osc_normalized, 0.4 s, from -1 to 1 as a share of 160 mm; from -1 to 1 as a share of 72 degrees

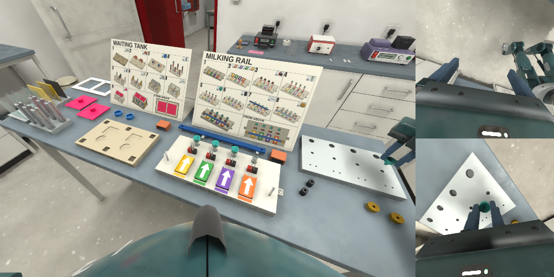R 408 -560 82, 0 0 -100, -79 -62 0, 24. L 217 471 206, 0 0 -100, -19 -98 0, 110. Base. Head 0 45. Camera 110 0 473, 70 0 -71, 0 -100 0

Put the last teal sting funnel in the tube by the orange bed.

[0.047, 0.558, 0.066, 0.000, 0.000, 0.000, 0.71, 0.000, 0.000, 0.000, 0.000, 0.000, 0.000, -1.00, 0.000, 0.000, 0.000, 0.000, 0.000]
